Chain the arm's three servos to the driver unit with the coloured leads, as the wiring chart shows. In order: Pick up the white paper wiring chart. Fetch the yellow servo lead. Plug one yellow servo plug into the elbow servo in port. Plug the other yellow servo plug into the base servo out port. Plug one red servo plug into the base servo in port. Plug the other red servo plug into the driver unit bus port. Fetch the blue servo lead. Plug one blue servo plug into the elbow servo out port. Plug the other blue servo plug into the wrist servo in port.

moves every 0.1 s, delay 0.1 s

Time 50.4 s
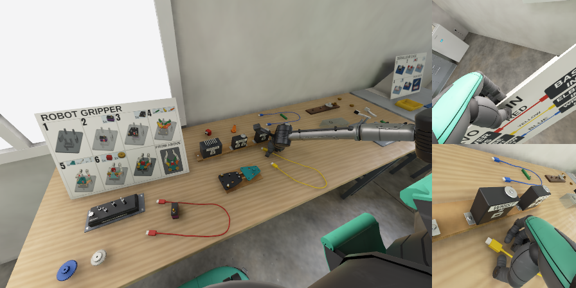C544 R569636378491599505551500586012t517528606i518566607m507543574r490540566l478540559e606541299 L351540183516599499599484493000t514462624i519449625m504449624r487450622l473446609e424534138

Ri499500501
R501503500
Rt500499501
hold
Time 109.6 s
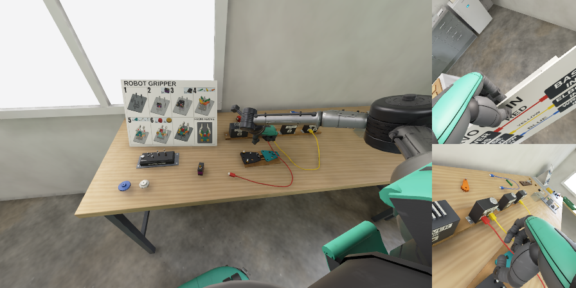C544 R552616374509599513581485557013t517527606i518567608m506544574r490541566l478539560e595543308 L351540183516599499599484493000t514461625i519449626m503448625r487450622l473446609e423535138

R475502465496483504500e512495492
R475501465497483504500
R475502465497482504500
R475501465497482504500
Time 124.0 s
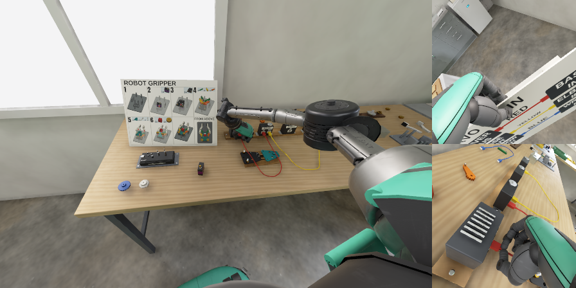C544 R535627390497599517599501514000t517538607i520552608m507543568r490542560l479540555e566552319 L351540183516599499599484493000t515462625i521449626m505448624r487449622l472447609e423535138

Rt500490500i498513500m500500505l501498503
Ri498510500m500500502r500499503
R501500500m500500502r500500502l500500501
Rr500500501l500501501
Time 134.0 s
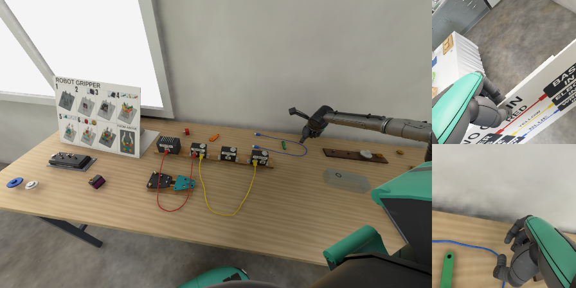C544 R612626391500600500560500580011t517529607i517566608m507543574r490540566l479539559e610542294 L351540183516599499599484493000t514462625i517449625m504449624r488452622l473447609e423535138

R500500501
hold
hold
hold
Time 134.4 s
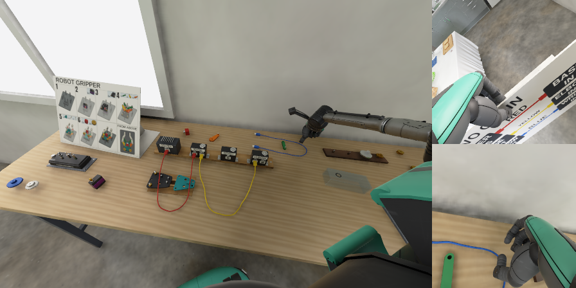C544 R612626391500600500560500580011t517529607i517566608m507543574r490540566l479539559e610542294 L351540183516599499599484493000t514462625i517449625m504449624r488452622l473447609e423535138

R500502500500499500500
R500507500
R501512500500498500500
R501514500501498500500
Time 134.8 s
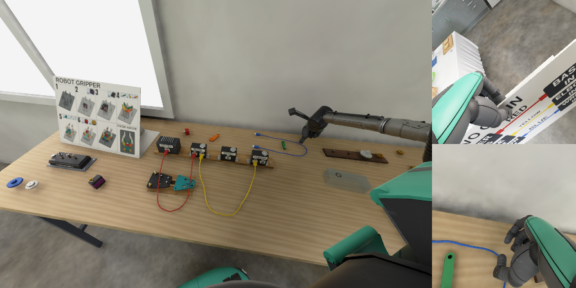C544 R612628391500600500560500580011t517529607i517566608m507543574r490540566l479539559e609543295 L351540183516599499599484493000t514462625i517449625m504449624r488452622l473447609e423535138

R501515500501498500500
R501515500
R501513500500499500500
R501509500 Lt503479492i502515494r500502499
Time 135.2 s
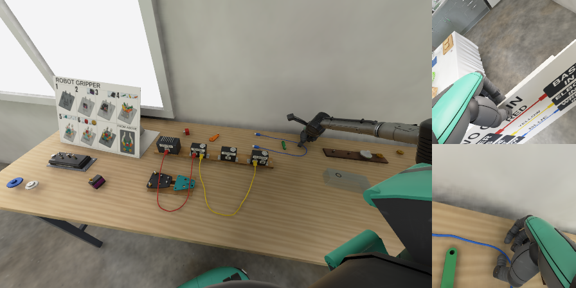C544 R612634391500600500558500582011t517529607i517566608m507543574r490540566l479539560e607545296 L351540183516599499599484493000t514462625i517449625m504449624r488452622l473447609e423535138

R499506500
hold
Ri500500501
R500503500t500499500
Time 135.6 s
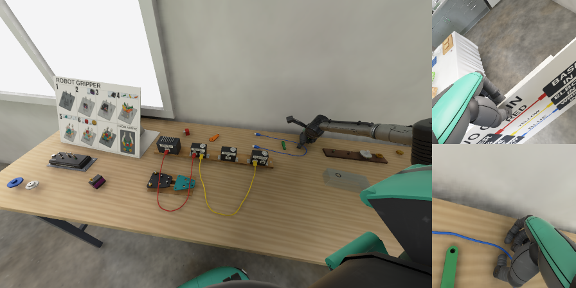C544 R612635392500600501557499582010t517529606i518566607m507543574r490540566l479539560e607545297 L351540183516599499598484493000t514462625i517449626m504449624r488452622l473447609e423535138

hold
hold
R500502500t500504500i500496501
hold
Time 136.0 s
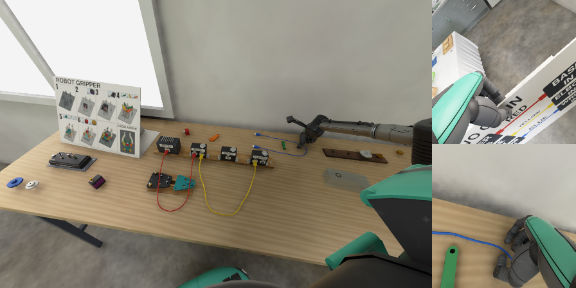C544 R612635391500600501557499582011t517528606i518565607m507543574r490540566l479539559e607545297 L351540183516599499598484493000t514462625i517449626m504449624r488452622l473447609e423535138

hold
Rt500503501i500496501
R499501499i500496501
Rt500502500
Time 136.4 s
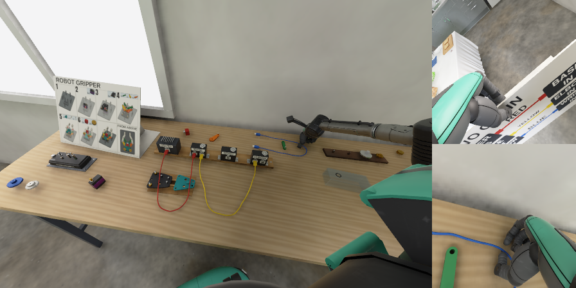C544 R612635391500600501557499582004t517533606i518561607m507543574r490540566l479539560e607545297 L351540183516599499599484493000t514462625i517449626m504449624r488452622l473447609e423535138

Rt500502500i500495501
R500502500t500503499i500495500
Rt500503500
Ri500495500
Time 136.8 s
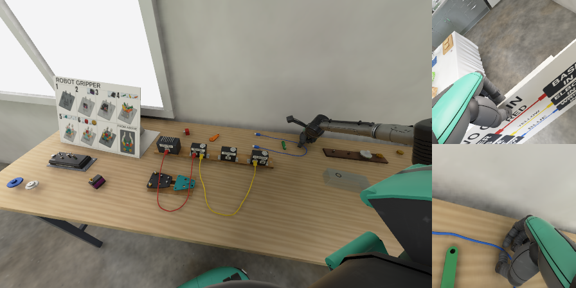C544 R612635391500600501557499582000t517536606i519556608m507543574r490540566l479539559e607545297 L351540183516599499599484493000t514462625i517449626m504449624r488452622l473447609e423535138

Rt500502500i500496500
Rt500502500
Rt500504500i500498500 Lt502479491i502516493
Rt500504500i500496500
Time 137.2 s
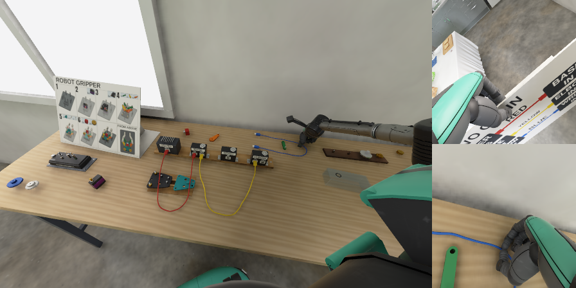C544 R612635391500600501557499582000t517538607i519552607m507543574r490540566l479539559e607545297 L351540183516599499598484493000t514462625i517449626m504449624r488452622l473447609e423535138

Rt500505500 Lt502479492i501514494m500501500
Li496508497
R500502500t501503498i501497498 Li496504498r501505498
Rt501506496i501495496m500500498r500500498l500500498 Li497507497r501506497
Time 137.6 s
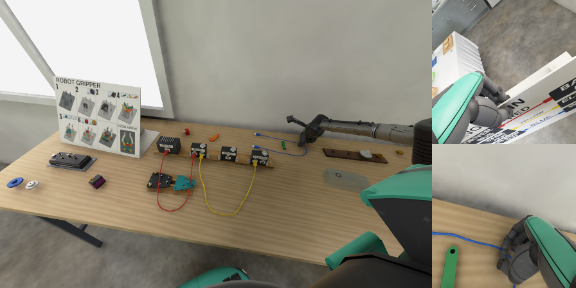C544 R612635391500600501557499582000t517540608i519552609m507543574r490540566l479539560e607545297 L351540183516599499598484493000t516462625i523449626m503448625r487449623l473447609e423535138

R500502500t502508495i502493495m500500497r500500497 Lt500480492i498512495m501503498
R500501500t501508495m500500497l501500497
Rm500500497r500500497 Li498512495r500501499
Rm500500497r500500497l501501497
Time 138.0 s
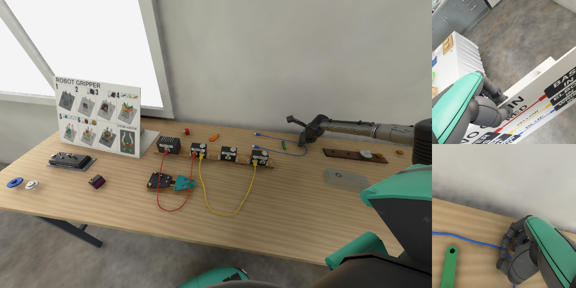C544 R612635391500600500557500582000t519540607i522552608m507543571r490540563l479539557e607545297 L351540183516599499599484493000t516462625i522450626m504450624r487452621l473447609e423535138

Rm500500497
Rm500500497r500500497l500500498
Rm500500497l500500498
R499496500m500500497r500501497l500500498
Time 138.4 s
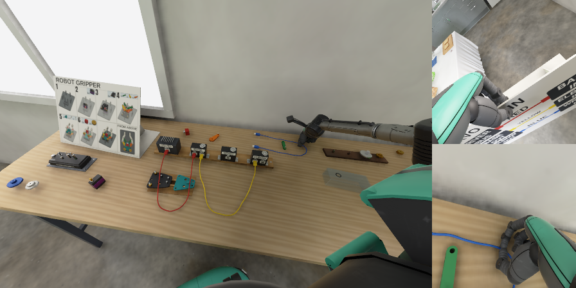C544 R612635391500600500557500582000t519540607i522552608m507543568r490540560l479540554e607545297 L351540183516599499598484493000t515463625i522450625m504449624r487450622l473447609e423535138

R498487501m500500497l500501498
R497478501m500500497r499501498
R496472501m500501498r499501498l500501499
R495470500501500500500l500501499
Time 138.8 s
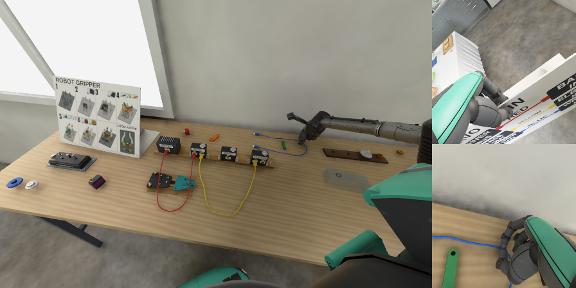C544 R611629391500600500557500582000t519540607i522552608m507544564r490541557l479541552e610543294 L351540183516599499598484493000t515463625i522450625m504449624r487450622l473447609e423535137

R495472500m500501499r500501499
R496480500501500500500r500501499
R498491501
hold
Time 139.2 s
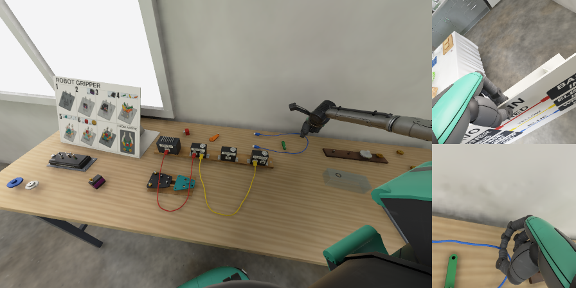C544 R609619391500600502557498582000t519540607i522552608m507545563r490542556l478542551e612541292 L351540183516599499598484493000t515463625i522450625m504449624r487450622l473447609e423535138

Lt500478491i498509496r501504498
R500500500
hold
R499497500 Li499511495
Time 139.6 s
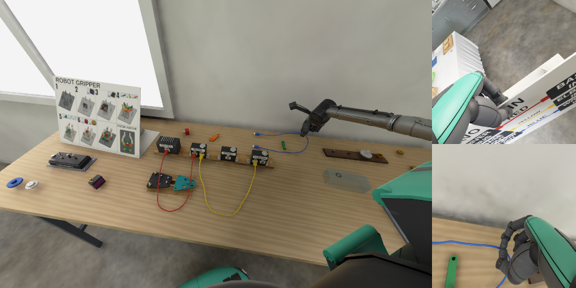C544 R609619391500600502557498582000t519540607i522552608m507545563r490543556l478542551e612541291 L351540183516599499598484493000t515463625i521450625m504449624r487450622l473447609e423535138

R497493500
R494488500501500500500
R492485501
R488481501502500500500
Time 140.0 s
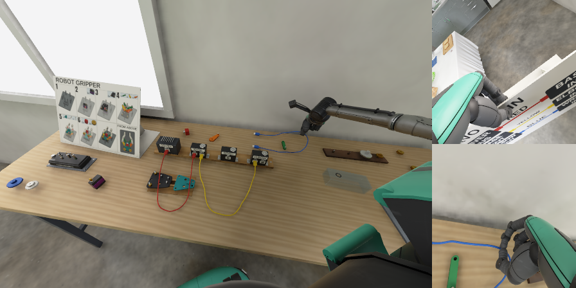C544 R608615392500600503557497582000t519540607i522552608m507545563r490543556l478542551e613540291 L351540183516599499599484493000t515462625i520449626m504449624r487451621l473447609e423535138

R484477501502500500500
R479472502502500500500 Li499514494r501502499
R476469502502500499500
R471464503503500499500
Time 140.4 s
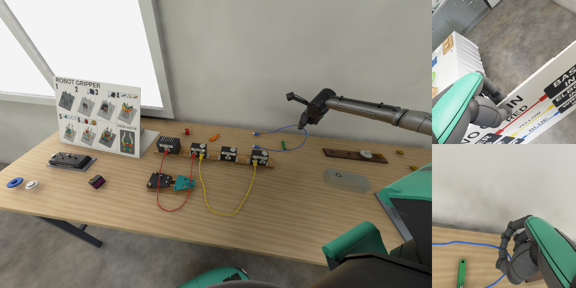C544 R600605392501600506557495582000t519540607i522552608m507545563r490543556l478542551e613539290 L351540183516599499599484493000t515461624i519448626m504449624r487451621l473447609e423535138

R468461503503500500500 Lt500480492i501516493
R466459503503500500500
R466458503503500500500
R465456503503500500500
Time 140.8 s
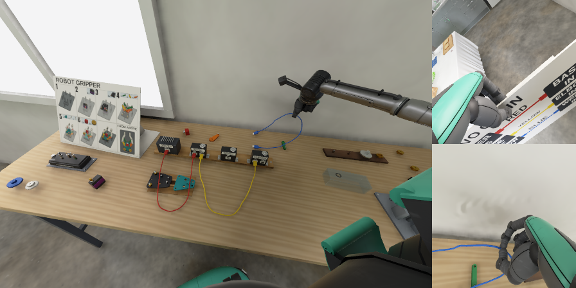C544 R587589393501599511558490581000t519540607i522552608m507545563r490543556l478542551e612537292 L351540183516599499599484493000t514462624i519449626m504449624r488451621l473447609e423535138

R467456503503500499500e490490514 Li500515494r500502499
R470455502502499499500
R473455501502498499500
R479457498502496500500
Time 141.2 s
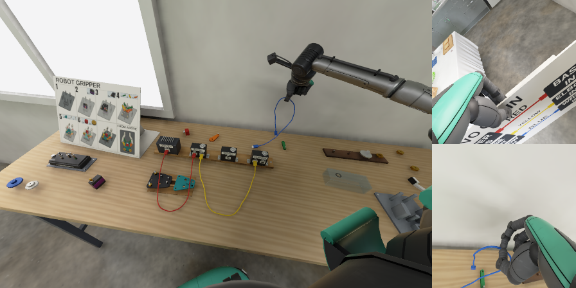C544 R574570394502599515557487581000t519540607i522552608m507545563r490543556l478542551e608533297 L351540183516599499599484493000t513461624i517448626m504449625r487451621l473447609e423535138

R484459496502495499500 Li502517493
R490462494501493499500
R494464492501491499500
R499468490500489499500 Lt501479492i499513494
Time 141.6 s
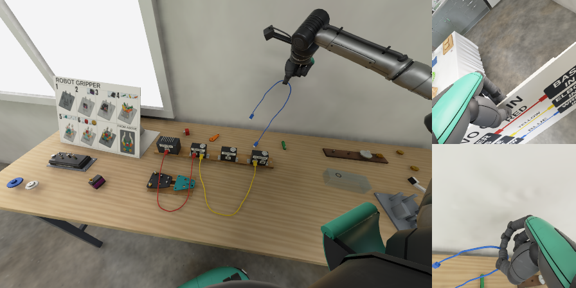C544 R568553392502598518550484585000t519540607i522552608m507545563r490543556l478542551e607531297 L351540183516599499599484493000t514462624i521449626m504449625r487450622l473447609e423535138

R502471488500487498500 Li499512495m500502499
R506476485499484498500
R509478483499483498500
R512483482499482498500 Li497511496
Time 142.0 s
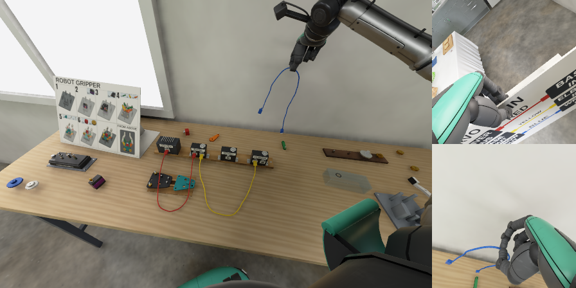C544 R569542387501598518531483593000t519540607i522552608m507545563r490543556l478542551e612530292 L351540183516599499599484493000t515461625i524449626m504448625r487450622l473447609e423535138

R513485482499481498500
R513487482498480498500
R512489482498480498500
R511490482498480499500 Lt501480492i498512495
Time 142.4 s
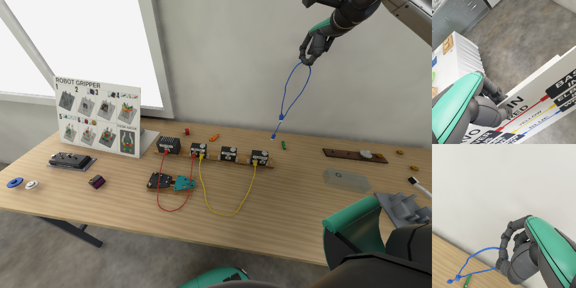C544 R574536379501599516504484599000t519540607i522552608m507545563r490543556l478542551e617532284 L351540183516599499599484493000t515461625i522448626m504448625r487450622l473447609e423535138

R510491482498480499500
R510492483499481499500
R509493484499481498500
R508494484499480498500
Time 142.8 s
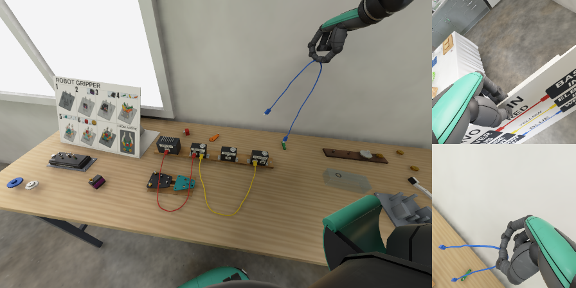C544 R578533372499599515476486596000t519540607i522552608m507545563r490543556l478542551e620533278 L351540183516599499599484493000t515461625i522448626m504448625r487450622l473447609e423535138

R507495485498480499500
R506496485498480499500
R505497485499480499500
R505498487499482499500
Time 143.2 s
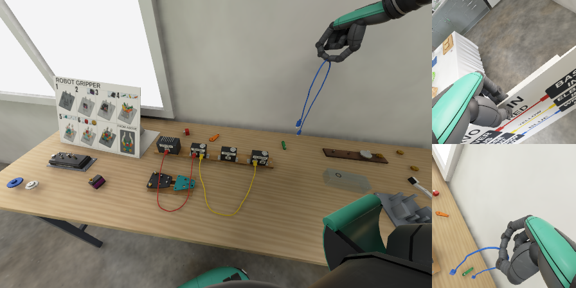C544 R580531365498599512450488586000t519540607i522552608m507545563r490543556l478542551e621534276 L351540183516599499599484493000t515461625i522448626m504448625r487450622l473447609e423535138

R505498488499484499500
R504498490499486499500
R503498491499487499500 Li497513495
R503498492499489499500
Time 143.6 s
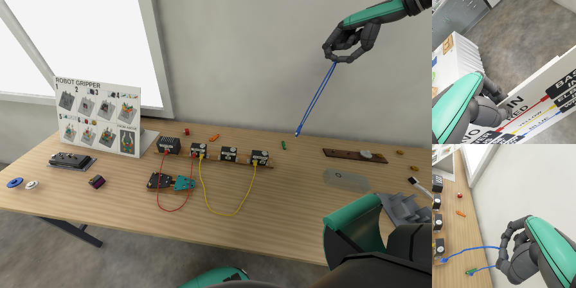C544 R582530360497599511431490572000t519540607i522552608m507545563r490543556l478542551e621534275 L351540183516599499599484493000t515461625i522448626m504448625r487450622l473447609e423535138

R502498494499492500500
R502499495499494500500 Li499515494
R501500497499496500500
R501500498
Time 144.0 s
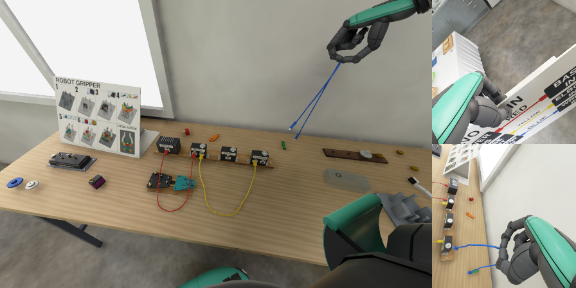C544 R583530358496599510424491564000t519540607i522552608m507545563r490543556l478542551e621534276 L351540183516599499599484493000t514461624i520448626m504448625r487450622l473447609e423535138

R500500500500499500500
hold
R500500500
hold
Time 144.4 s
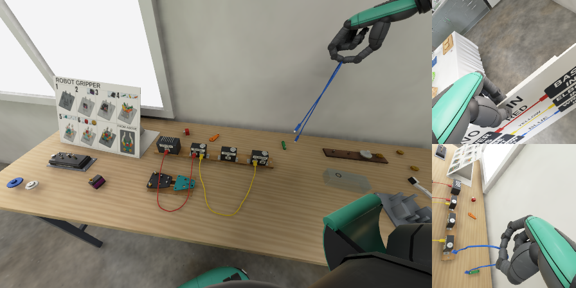C544 R583530358496599509423491563000t519540607i522552608m507545563r490543556l478542551e621534276 L351540183516599499599484493000t514461624i520448626m504448625r487450622l473447609e423535138

hold
Li500516493
R501499499
hold
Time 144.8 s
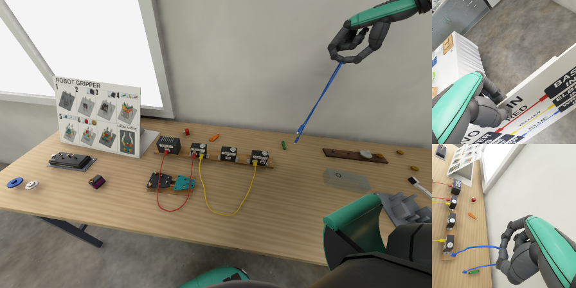C544 R583530357496599509423491563000t519540607i522552608m507545563r490543556l478542551e621534276 L351540183516599499599484493000t514461624i520448626m504448625r487450622l473447609e423535138

hold
hold
hold
B501505496
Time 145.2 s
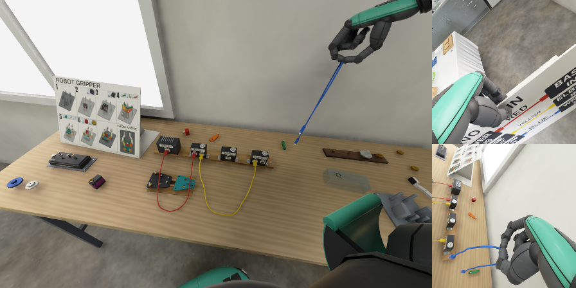C544 R583530357496599509423491563000t519540607i522552608m507545563r490543556l478542551e621534276 L351540183516599499599484493000t514461624i520448626m504448625r487450622l473447609e423535138

B502513489
B503522481
R495498499 B505530475
B506538468
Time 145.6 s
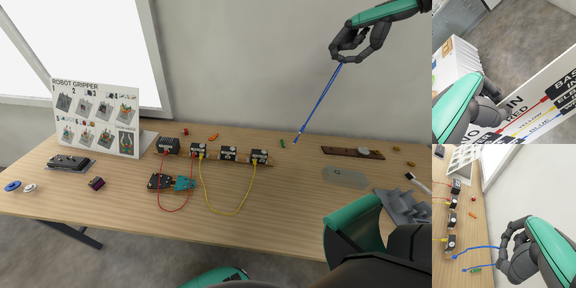C544 R583530357496599509423491563000t519540607i522552608m507545563r490543556l478542551e619534274 L351539183515599499599485493000t514461624i520448626m504448625r487450622l473447609e419535138

B508545462
B509550457
B510555453
B510559450
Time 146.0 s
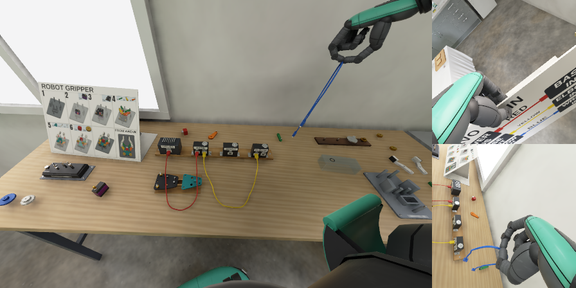C544 R583530357496599509423491563000t519540607i522552608m507545563r490543556l478542551e619534273 L351540183515599499599485493000t514461624i520448626m504448625r487450622l473447609e418535138

B512562448
B512562447
B512562447
B511561448
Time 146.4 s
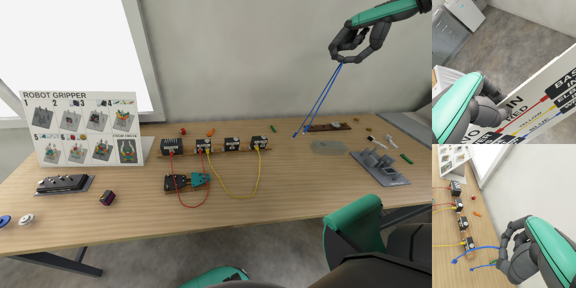C544 R583529357496599509423491563000t519540607i522552608m507545563r490543556l478542551e619534273 L351540183516599499598484493000t514461624i520448626m504448625r487450622l473447609e419535139

B511558451
B509553455
B508548459
B507542464
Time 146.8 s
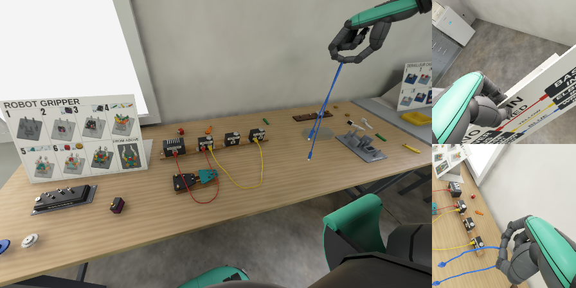C544 R583529357496599509423491563000t519540607i522552608m507545563r490543556l478542551e620534273 L351540183516599499598484493000t514461624i520449626m504448625r487450622l473447609e420535138

B506535471
B504527478
B503518484
B502509492
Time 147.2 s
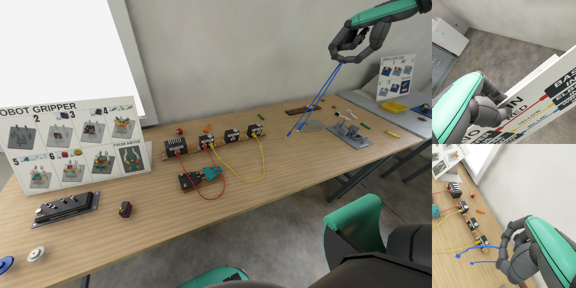C544 R583529357496599509423491563000t519540607i522552608m507545563r490543556l478542551e621534275 L351540183516599499598484493000t514461624i520449626m504448625r487450622l473447609e423535138

hold
hold
hold
hold
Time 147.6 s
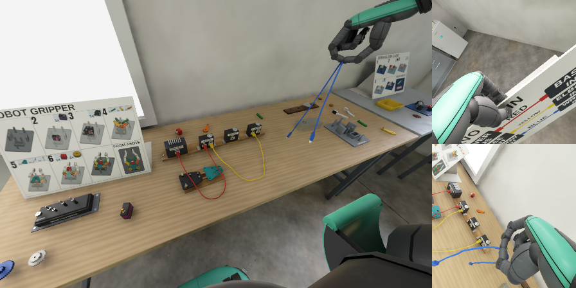C544 R583530357496599509423491563000t519540607i522552608m507545563r490543556l478542551e621534275 L351540183516599499599484493000t514461624i520449626m504448625r487450622l473447609e423535137

hold
hold
hold
hold
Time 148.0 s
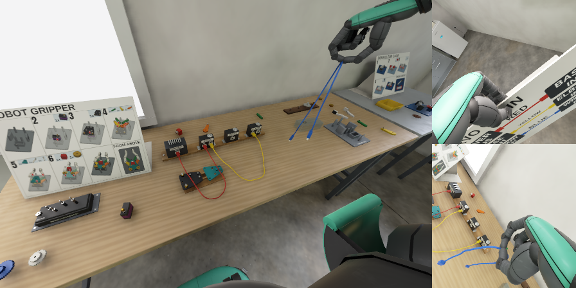C544 R583530357496599509423491563000t519540607i522552608m507545563r490543556l478542551e621534276 L351540183516599499598484493000t514461624i520448626m504448625r487450622l473447609e423535138

hold
hold
R499501502
R498502506
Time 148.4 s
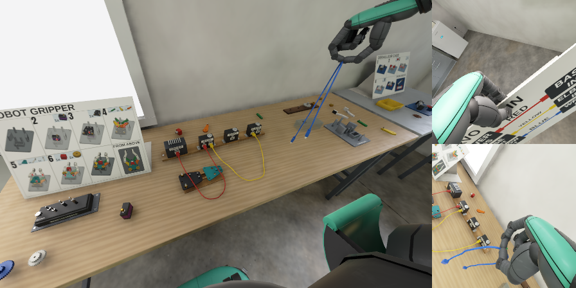C544 R583530357496599509423491563000t519540607i522552608m507545563r490543556l478542551e621534276 L351540183516599499599484493000t514461624i520449626m504448625r487450622l473447609e423535138

R496504510499500500500
R495505514
R494507519498500499500
R492508524
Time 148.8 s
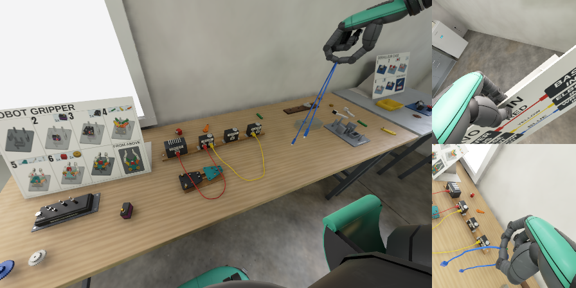C544 R581531362496600508423492563000t519540607i522552608m507545563r490543556l478542551e619533280 L351540183516599499599484493000t514461624i520449626m504448625r487450622l473447609e423535138

R490510529498500499500
R488511532498500499500
R487512533498500499500
R488512533498500499500
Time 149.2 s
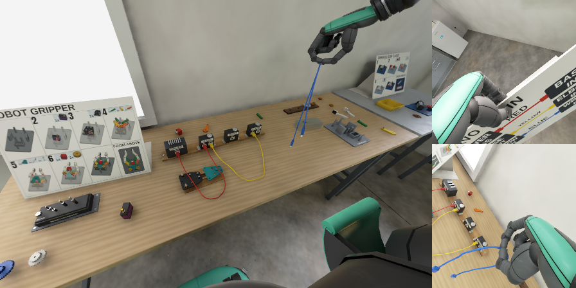C544 R578535372497600505422495563000t519539607i522552608m507545563r490543556l478542551e615531287 L351540183516599499599484493000t514461624i520448626m504448625r487450622l473447609e423535138

R489512531498501499500
R490512528498501499500
R494521522499500499500
R498532515499500499500
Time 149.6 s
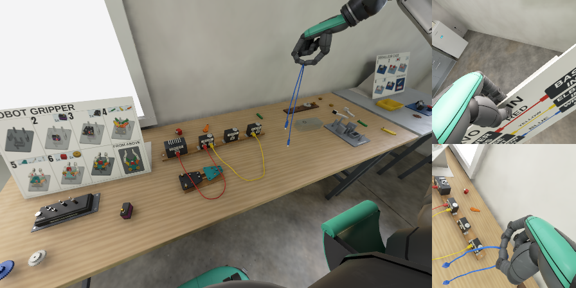C544 R572541386499600501423499563000t519539607i522552608m507545563r490543556l478542551e605529299 L351540183516599499599484493000t514461624i520448626m504448625r487450622l473447609e423535138

R505540506499500499500
R512542498499500498500
R520538488498500497500
R525533481497500496500
